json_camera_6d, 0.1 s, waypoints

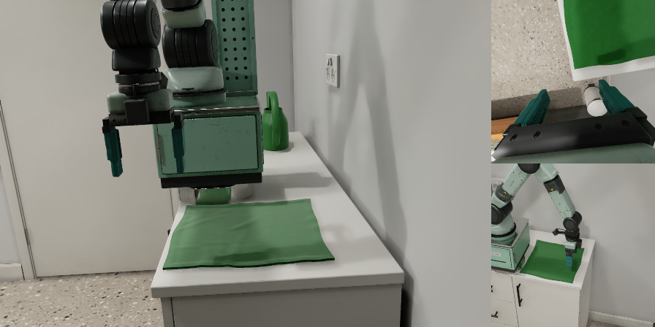R -160 4 707, 5 96 27, 100 -6 1, 94. Camera 1174, -5 -96 -27
{"arm": {"position": [-0.160, 0.004, 0.707], "rotation": [-0.021, -0.266, 0.964, 0.998, -0.058, 0.006], "gripper": 0.094}}

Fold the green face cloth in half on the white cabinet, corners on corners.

{"arm": {"position": [-0.153, 0.036, 0.718], "rotation": [-0.021, -0.265, 0.964, 0.998, -0.058, 0.006], "gripper": 0.052}}
